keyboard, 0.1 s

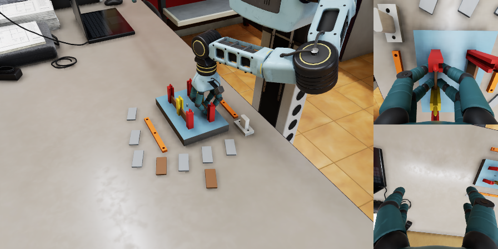R -211 367 1139, 0 100 0, 58 0 -82, 112, tips 19 -66 131, 19 66 131, -19 66 131, -19 -66 131. L 49 620 793, 0 100 0, -90 0 -43, 2, tips 19 9 131, 19 -9 131, -19 -9 131, -19 9 131. Camera 680, -1 66 75, 100 2 0

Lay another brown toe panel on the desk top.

L> r6 x2
